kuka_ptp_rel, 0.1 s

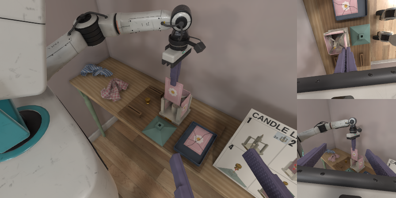R joints 0 38 67 141 -51 85 2, 278 -242 1266, 55 83 -7, 80 -55 -23, 128. L joints 103 11 -93 62 -78 96 -31, 553 60 1074, 0 0 -100, -99 -13 0, 2. Torso joints 403. Base. Camera 140 -243 1519, 44 51 -74, 73 -68 -4

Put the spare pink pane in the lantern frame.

L: PTP_REL {A1 -0.19, A2 -0.03, A3 -0.07, A4 0.14, A5 -0.11, A6 -0.21, A7 0.14}
L: GRIP(0.5)
